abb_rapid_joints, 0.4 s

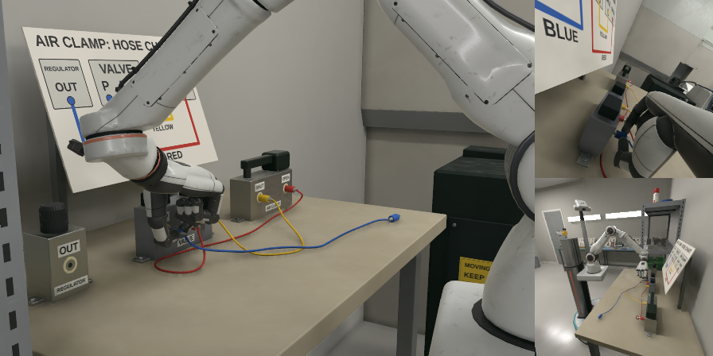R joints -2 36 97 -81 83 118, 644 -184 41, 11 -29 -95, -26 -93 25, 0, tips 24 50 154, 26 79 156, 9 64 89, -14 60 80, -31 59 72. Torso joints 497. Base. Camera 146 676 338, 35 -92 -19, -93 -36 0
MoveAbsJ [-1.8,35.9,96.6,-80.8,82.7,117.8], vmax, fine, tool0;
g_MoveTo 0.0;
Set_thumb [23.5,50.4,154.0];
Set_index [26.1,79.5,156.2];
Set_middle [8.8,63.6,89.0];
Set_ring [-14.1,60.1,79.6];
Set_little [-31.1,59.3,72.4];
Set_torso [496.9];
Set_base [0.0,0.0,0.0];

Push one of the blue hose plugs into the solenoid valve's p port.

MoveAbsJ [-1.8,36.1,96.1,-80.9,82.7,117.7], vmax, fine, tool0;
g_MoveTo 0.2;
Set_thumb [27.9,67.3,145.1];
Set_index [29.3,64.0,147.8];
Set_middle [8.8,63.6,88.9];
Set_ring [-14.2,60.4,79.3];
Set_little [-30.3,58.7,72.4];
Set_base [-0.1,0.0,0.0];
